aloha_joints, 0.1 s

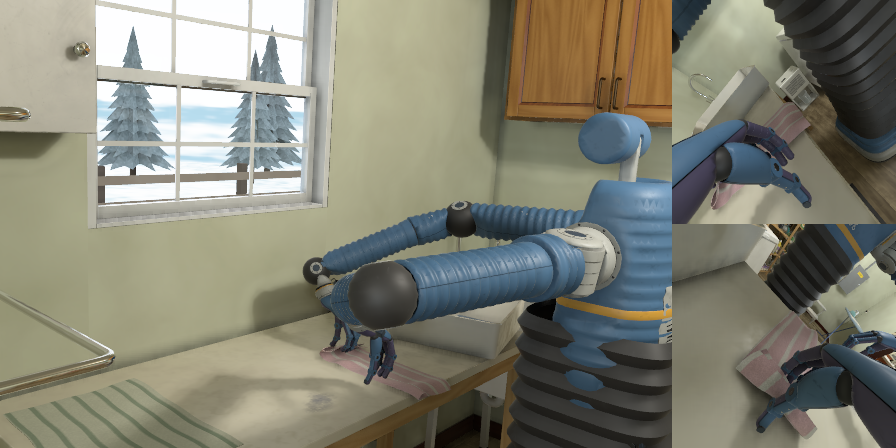R joints 91 -6 -120 52 140 -91 -132, 719 168 29, -2 1 -100, -100 0 2, 48, tips 15 10 144, 23 74 142, 6 74 142, -11 74 137. L joints 99 84 -119 129 110 -50 -58, 432 355 72, 0 0 -100, -1 100 0, 46, tips 15 -11 144, 23 -72 142, 6 -72 142, -11 -72 138. Torso joints 452. Camera -521 1585 703, 66 -73 -16, -73 -68 5
[1.726, 1.458, -2.071, 2.254, 1.912, -0.868, -1.017, 0.39, 0.015, -0.011, 0.144, 0.023, -0.072, 0.142, 0.006, -0.072, 0.142, -0.011, -0.072, 0.138, 1.585, -0.098, -2.092, 0.915, 2.442, -1.587, -2.312, 0.42, 0.015, 0.010, 0.144, 0.023, 0.074, 0.142, 0.006, 0.074, 0.142, -0.011, 0.074, 0.137, 0.452]

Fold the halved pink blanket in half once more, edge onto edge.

[1.728, 1.459, -2.069, 2.255, 1.914, -0.871, -1.016, 0.39, 0.015, -0.011, 0.144, 0.023, -0.072, 0.142, 0.006, -0.072, 0.142, -0.011, -0.072, 0.138, 1.583, -0.088, -2.064, 0.926, 2.382, -1.562, -2.297, 0.43, 0.015, 0.009, 0.143, 0.023, 0.074, 0.142, 0.006, 0.074, 0.142, -0.011, 0.075, 0.137, 0.451]
